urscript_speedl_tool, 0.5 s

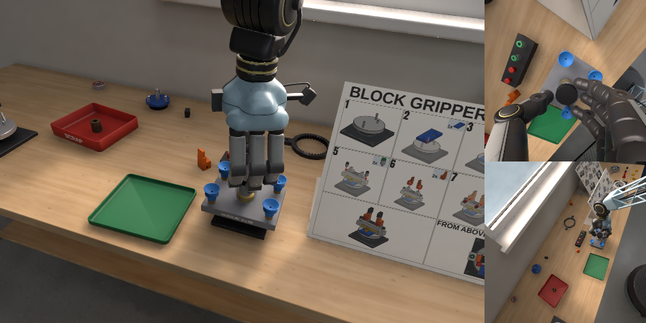R 30 344 428, 0 100 1, 19 1 -98, 49, tips 0 -34 176, 30 23 176, 0 39 179, -30 23 176. Camera 473, 4 61 79, 100 -6 0

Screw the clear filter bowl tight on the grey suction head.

speedl(in_tool([-0.029, 0.054, -0.152, 0.00, 0.00, 0.02]), a=5)
rq_move(129)
set_thumb([0.000, -0.020, 0.000])
set_index([0.000, 0.028, 0.003])
set_middle([0.000, 0.014, 0.000])
set_ring([0.000, 0.027, 0.001])
